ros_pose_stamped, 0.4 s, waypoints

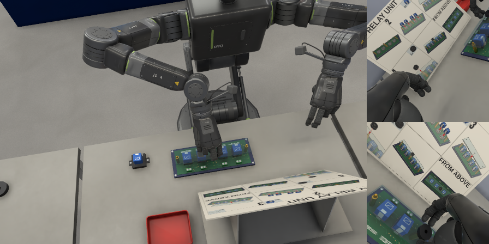R 515 -146 75, -1 0 -100, 99 11 -1, 30, tips 15 24 125, 24 70 125, 6 69 125, -10 41 65, -22 40 58. L 471 184 123, 0 -1 -100, -91 42 0, 67, tips 15 -6 124, 24 -88 125, 6 -88 125, -10 -40 66, -21 -39 60. Base. Camera 940 -235 923, -54 1 -84, 14 99 -8
right_pose: {position: {x: 0.5153, y: -0.1460, z: 0.0752}, orientation: {x: -0.667, y: -0.745, z: 0.003, w: 0.002}}
right_gripper: {position: 0.0305}
right_thumb: {thumb_x: 0.0150, thumb_y: 0.0241, thumb_z: 0.1247}
right_index: {index_x: 0.0239, index_y: 0.0697, index_z: 0.1254}
right_middle: {middle_x: 0.0061, middle_y: 0.0694, middle_z: 0.1252}
right_ring: {ring_x: -0.0096, ring_y: 0.0405, ring_z: 0.0654}
right_little: {little_x: -0.0217, little_y: 0.0399, little_z: 0.0579}
left_pose: {position: {x: 0.4714, y: 0.1836, z: 0.1230}, orientation: {x: 0.539, y: -0.843, z: 0.002, w: 0.001}}
left_gripper: {position: 0.0675}
left_thumb: {thumb_x: 0.0153, thumb_y: -0.0057, thumb_z: 0.1243}
left_index: {index_x: 0.0238, index_y: -0.0881, index_z: 0.1254}
left_middle: {middle_x: 0.0058, middle_y: -0.0881, middle_z: 0.1253}
left_ring: {ring_x: -0.0097, ring_y: -0.0405, ring_z: 0.0664}
left_little: {little_x: -0.0215, little_y: -0.0389, little_z: 0.0597}
base: {forward: 0.0000, left: 0.0000, turn_left: 0.000}

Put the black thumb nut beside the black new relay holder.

right_pose: {position: {x: 0.5156, y: -0.1452, z: 0.0759}, orientation: {x: -0.916, y: -0.401, z: 0.003, w: -0.002}}
right_gripper: {position: 0.0302}
right_thumb: {thumb_x: 0.0148, thumb_y: 0.0242, thumb_z: 0.1248}
right_index: {index_x: 0.0238, index_y: 0.0693, index_z: 0.1253}
right_middle: {middle_x: 0.0060, middle_y: 0.0686, middle_z: 0.1251}
right_ring: {ring_x: -0.0097, ring_y: 0.0404, ring_z: 0.0651}
right_little: {little_x: -0.0213, little_y: 0.0389, little_z: 0.0593}
left_pose: {position: {x: 0.4717, y: 0.1843, z: 0.1227}, orientation: {x: 0.539, y: -0.843, z: 0.003, w: 0.001}}
left_gripper: {position: 0.0673}
left_thumb: {thumb_x: 0.0154, thumb_y: -0.0054, thumb_z: 0.1243}
left_index: {index_x: 0.0237, index_y: -0.0882, index_z: 0.1253}
left_middle: {middle_x: 0.0058, middle_y: -0.0879, middle_z: 0.1253}
left_ring: {ring_x: -0.0098, ring_y: -0.0406, ring_z: 0.0662}
left_little: {little_x: -0.0214, little_y: -0.0389, little_z: 0.0597}
base: {forward: 0.0000, left: -0.0001, turn_left: 0.000}
